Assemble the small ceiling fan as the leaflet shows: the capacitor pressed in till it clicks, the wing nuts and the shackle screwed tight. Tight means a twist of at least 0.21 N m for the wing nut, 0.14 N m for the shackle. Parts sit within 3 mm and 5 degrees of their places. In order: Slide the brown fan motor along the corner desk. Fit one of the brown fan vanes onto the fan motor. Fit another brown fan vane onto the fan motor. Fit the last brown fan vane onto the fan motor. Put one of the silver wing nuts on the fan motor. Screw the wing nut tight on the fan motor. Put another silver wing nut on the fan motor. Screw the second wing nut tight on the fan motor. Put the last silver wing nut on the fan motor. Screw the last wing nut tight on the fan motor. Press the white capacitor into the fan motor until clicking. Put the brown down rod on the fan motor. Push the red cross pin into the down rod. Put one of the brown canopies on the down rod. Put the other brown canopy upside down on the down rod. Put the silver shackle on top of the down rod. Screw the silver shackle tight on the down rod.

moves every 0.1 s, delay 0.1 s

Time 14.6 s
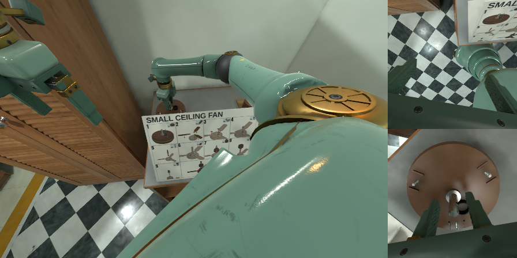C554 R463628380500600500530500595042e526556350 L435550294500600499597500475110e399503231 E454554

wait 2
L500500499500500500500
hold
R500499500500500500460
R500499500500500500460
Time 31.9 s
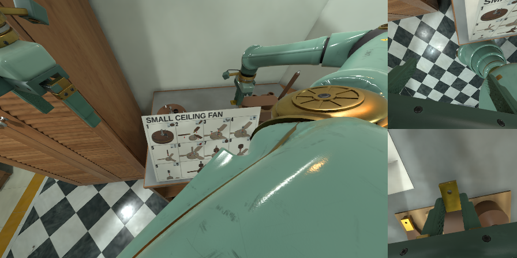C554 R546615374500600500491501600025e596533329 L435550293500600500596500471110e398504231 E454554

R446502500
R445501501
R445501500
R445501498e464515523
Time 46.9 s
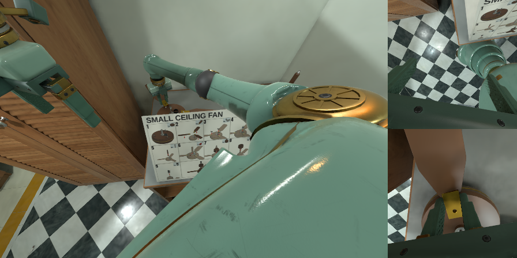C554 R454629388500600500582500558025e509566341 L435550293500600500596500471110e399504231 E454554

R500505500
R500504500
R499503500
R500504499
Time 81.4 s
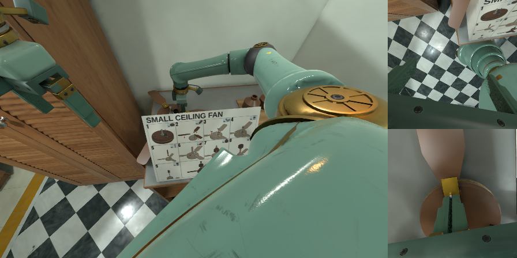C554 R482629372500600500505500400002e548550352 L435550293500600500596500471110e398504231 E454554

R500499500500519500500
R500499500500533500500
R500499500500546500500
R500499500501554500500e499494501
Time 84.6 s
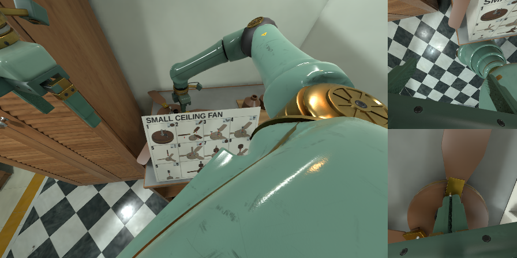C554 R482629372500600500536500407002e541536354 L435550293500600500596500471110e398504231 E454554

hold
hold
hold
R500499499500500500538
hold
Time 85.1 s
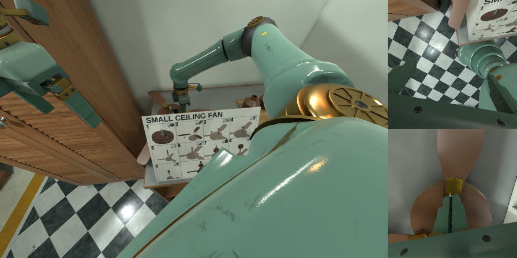C554 R482629372500600500534500406005e541536354 L435550293500600500596500471110e398504231 E454554

hold
hold
R500499500500499500500
R500499500500489500500
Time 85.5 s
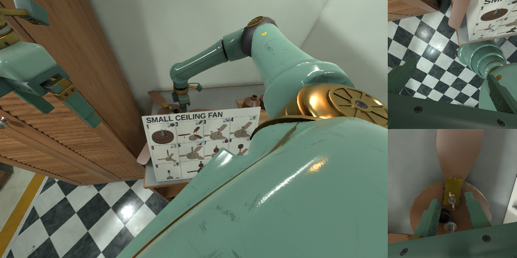C554 R482629372500600500535500406040e541536354 L435550293500600500596500471110e398504231 E454554

R500499499500475500500
R501500499500460500500
R502500500500450500500
R501500500500445500500
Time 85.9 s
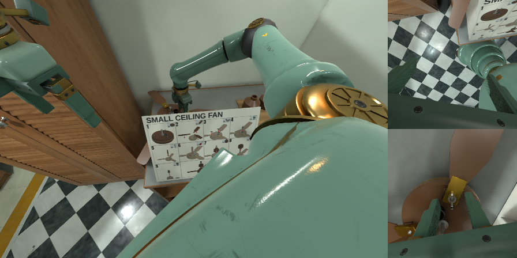C554 R482629372500600500571500430040e543538354 L435550293500600500596500471110e398504231 E454554

R500500500500443500500e502504500
R500499500500443500500
R500499500500444500500
R500500499500444500500
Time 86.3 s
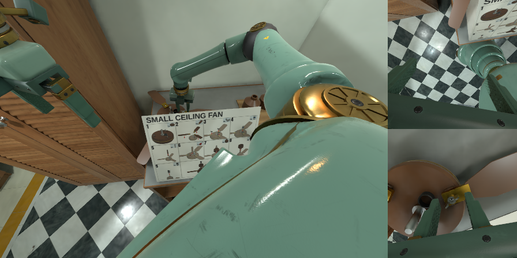C554 R482628372500600500600500506040e545540353 L435550293500600500596500471110e399504231 E454554

R501500499500444500500
R501500500500443500500e500503500
R500499500500443500500
R499499500500444500500
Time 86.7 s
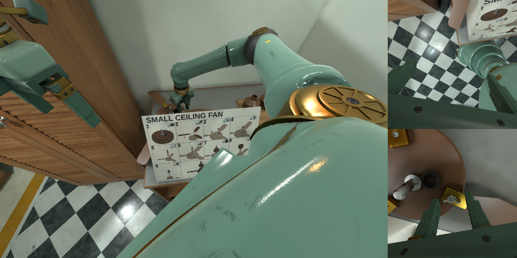C554 R482629372500600500562501578040e545542353 L435550293500600500596500471110e398504231 E454554

R500499500500444500500
R500499500500443500500
R501500499500443500500
R501500499501443500500e500502500
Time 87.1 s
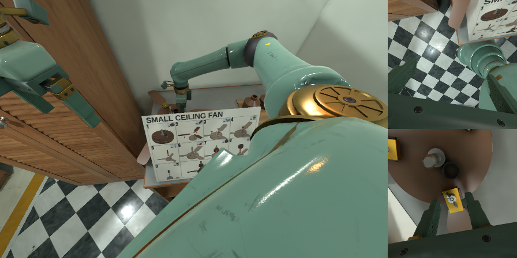C554 R483629372500600499484501599040e546545353 L435550293500600500596500471110e398504231 E454554

R500500499501444500500
R499499500500444500500
R500500499500443500500
R501500499500443500500
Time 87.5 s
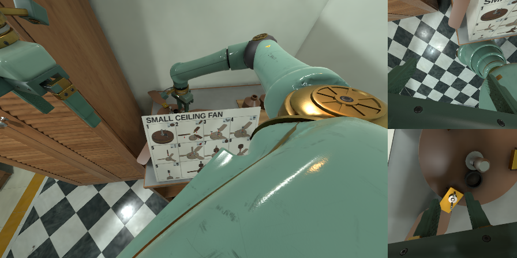C554 R483629372500600500416501554040e547547353 L435550293500600500596500471110e398504231 E454554

R501500500500444500500
R500500500500444500500e502502499
R499500500500443501500
R500499499500443500500
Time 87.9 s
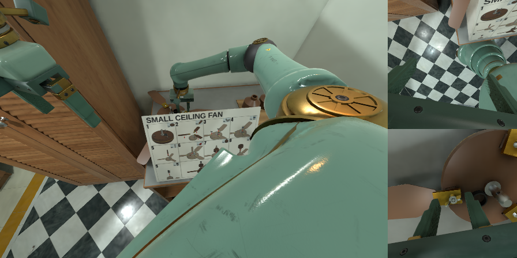C554 R482629372500600500404500473040e547548352 L435550293500600500596500471110e398504231 E454554

R501499499500444500500
R500499500500444500500
R500500500500444500500e502502499
R500500500500451500500
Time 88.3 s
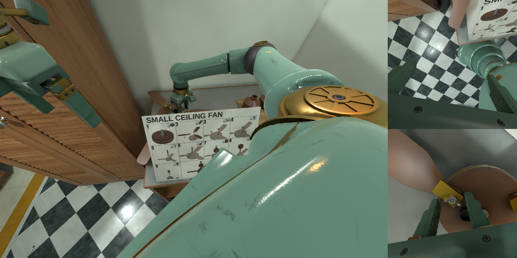C554 R482629372501600500455500411040e548550352 L435550293500600500596500471110e398504231 E454554

R501499500500461500460
R501499499500476500500
hold
hold
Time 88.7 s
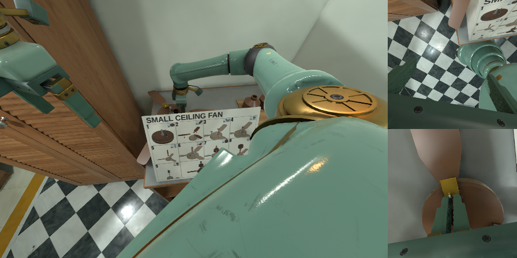C554 R482629372501600500502500400002e548551352 L435550293500600500596500471110e398504231 E454554

R500500499500501501500
R500499499500511501500
R500499499500525500500
R500499499500540500500e498495501
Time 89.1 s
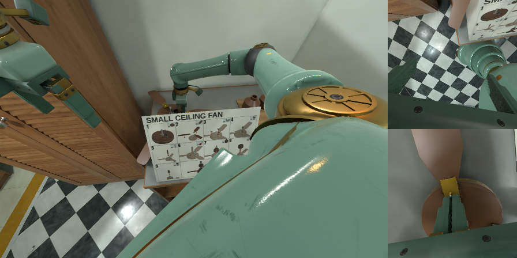C554 R482629372500600500491500400002e548551352 L435550293500600500596500471110e398504231 E454554

R500499499500551500500
R500500500500556500500
R500500500500556500500
R501500500500557500500
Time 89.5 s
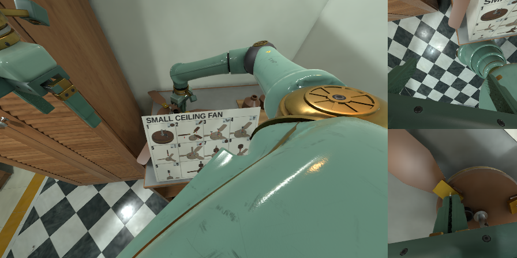C554 R482629372500600500426500433002e547549352 L435550294500600500596500471110e398504231 E454554

R501500500500557500500e500494501
R501500500500557500500
R501500500500557500500
R501500500500557499500
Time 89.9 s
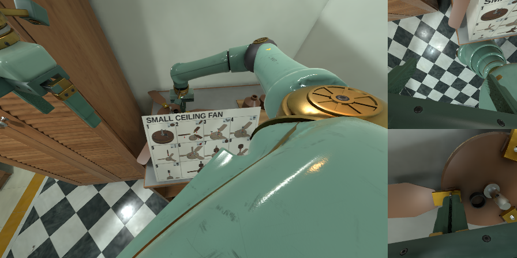C554 R483629372500600500401500511002e547547353 L435550293500600500596500471110e399504231 E454554

R502500500500557499500e497494501
R502500500500557500500
R502500500500557500500
R502500500500557499500
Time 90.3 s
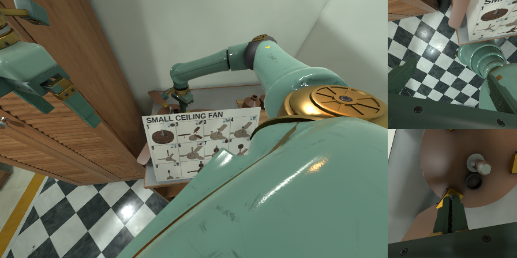C554 R482629372500600500442500581002e547546353 L435550294500600500596500471110e399504231 E454554

R502500500499557499500
R502500500499557500500e498493501
R502500500500557500500
R503500500500557499500
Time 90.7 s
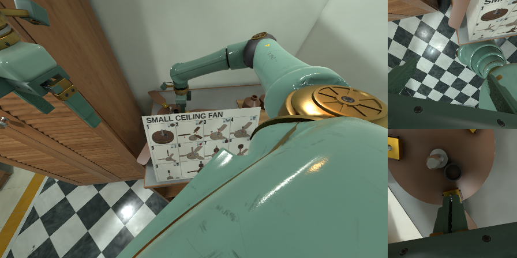C554 R482629372499600500522501598002e546543353 L435550293500600500596500471110e399504231 E454554

R503500500500556499500
R502500500500557500500
R502500500500557500500e496493501
R502500499500557500500
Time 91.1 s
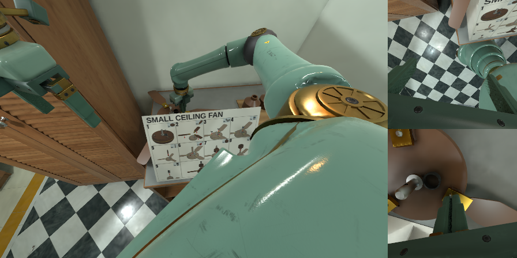C554 R482629372499600500587501549002e545541353 L435550293500600500596500471110e399504231 E454554

R502500499500557499500
R501500499499557499500
R501500499499556500500
R501500499500556500500
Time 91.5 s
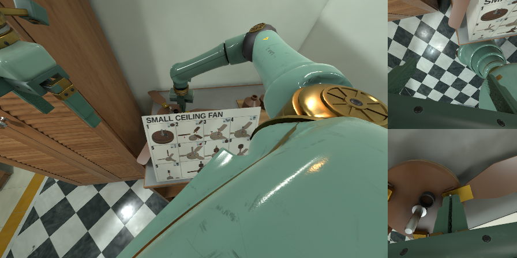C554 R482629372500600500595500467002e543539354 L435550293500600500596500471110e399504231 E454554

R501500499500557500500e497491500
R500500499500550500500
R500500499500540500500
R500500500500524500500
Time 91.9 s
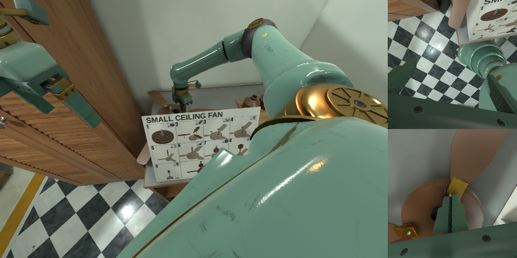C554 R482629372500600500545500411002e542537354 L435550293500600500596500471110e398504231 E454554

R500500500500509500500
hold
hold
R500500500500500500538
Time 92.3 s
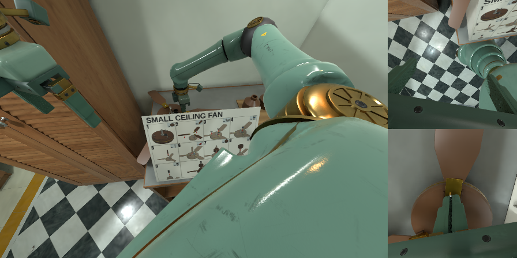C554 R482629372500600500532500405002e541536354 L435550293500600500596500471110e398504231 E454554

hold
hold
hold
R500499499500494500500
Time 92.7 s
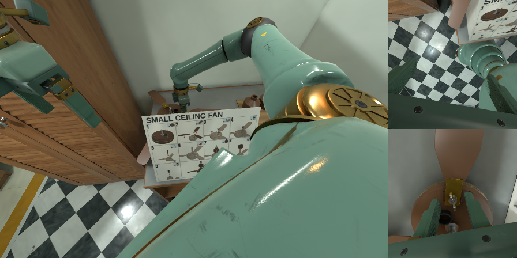C554 R482629372500600500532500405040e541537354 L435550293500600500596500471110e398504231 E454554

R500499499500481500500
R500500499500466500500
R501500499500453500500
R501499500500445500500
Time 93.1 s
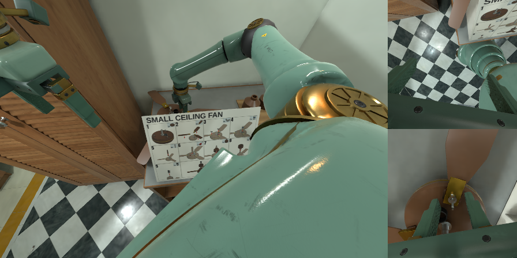C554 R482629372500600500563500423040e543538354 L435550293500600500596500471110e398504231 E454554

R501499500500442500500e503504500
R500500500500441500500
R500500500500441500500
R500500500500441500500
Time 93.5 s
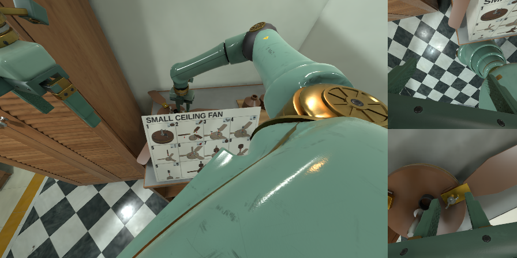C554 R482629372500600500600500497040e544540353 L435550293500600500596500471110e399504231 E454554

R501500499500441500500
R501500499500441500500e503503499
R500500499500441500500
R499499500500441500500
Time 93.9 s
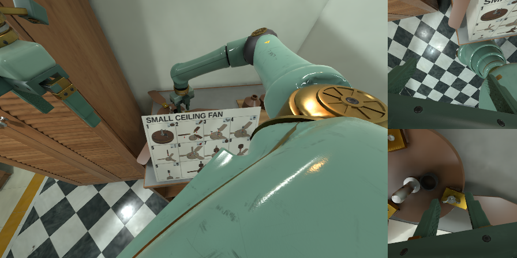C554 R482629372500600500566500575040e545543353 L435550293500600500596500471110e398504231 E454554

R500500500500441500500
R501500501500445500500
R500500500500454500500e500501500
R500499500500467500460
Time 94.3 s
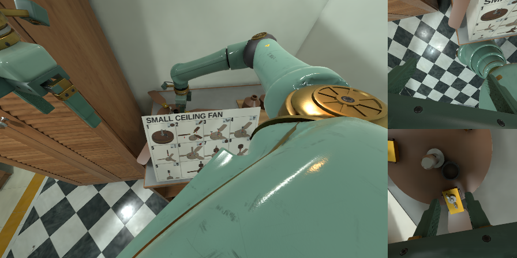C554 R483630372500600499490500599040e546545353 L435550293500600500596500471110e398504231 E454554

R500499499500483500500
hold
hold
R500499500500505500500
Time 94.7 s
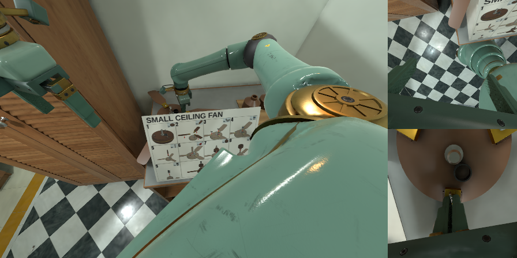C554 R483629372500600499468501595002e546545353 L435550293500600500596500471110e398504231 E454554

R500499500500515500500
R500499500501526500500
R500499500501537500500
R500499500500543500500
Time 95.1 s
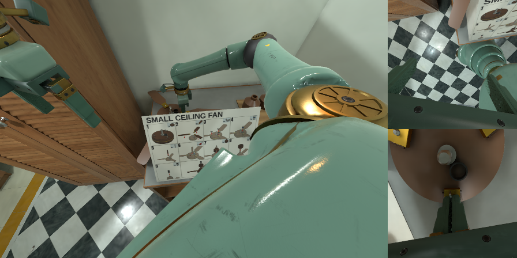C554 R483629372500600500495500600002e546544353 L435550293500600500596500471110e398504231 E454554

R500499500500545500500
R500499500500545500500
R500499500500546500500e496493501
R500499500500543500500
